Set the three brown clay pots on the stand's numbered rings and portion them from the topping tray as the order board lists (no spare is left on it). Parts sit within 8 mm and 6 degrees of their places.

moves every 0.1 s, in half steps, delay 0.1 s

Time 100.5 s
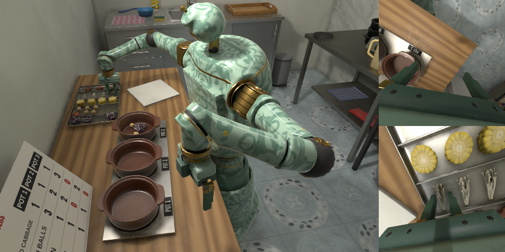C537 R384701597500600502401501489028e451624612 L503643366500600500545499410110e571612365

hold
R503498501500500500497
hold
R500498500498500501497
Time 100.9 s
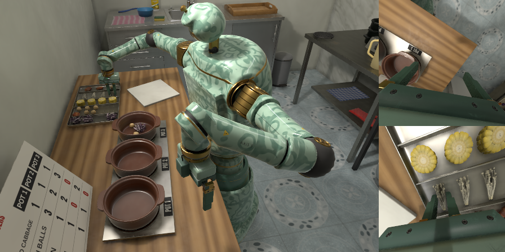C537 R384701597501600502401501489022e452624612 L503643366500600500545499410110e571612365

R500500500
R501500502500500500497
hold
R500498500500500500497
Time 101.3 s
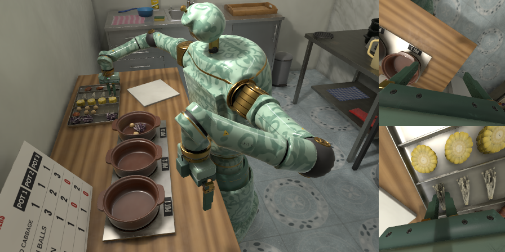C537 R384701598500600501401500489016e452624612 L503643366500600500545499410110e571612365

hold
hold
hold
hold
R500492500
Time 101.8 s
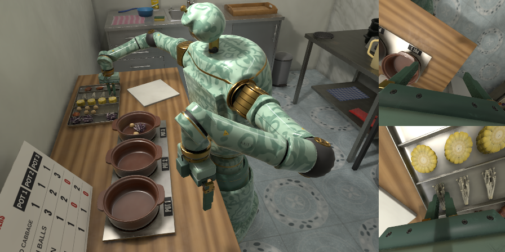C537 R384701597500600501401500489015e452624612 L503643366500600500545499410110e571612365

R500482500
R500464500
R502448499
R504430495
